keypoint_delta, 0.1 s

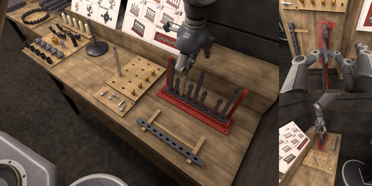R 149 453 467, 4 100 4, 63 -6 77, 7, tips 0 -17 175, 30 100 175, 0 14 177, -30 100 175. Base. Camera 668, -5 79 62, 100 6 0

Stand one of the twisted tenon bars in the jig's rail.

R500505500505499506496500495t500522490i500500500m500465480r500500500 B500500500
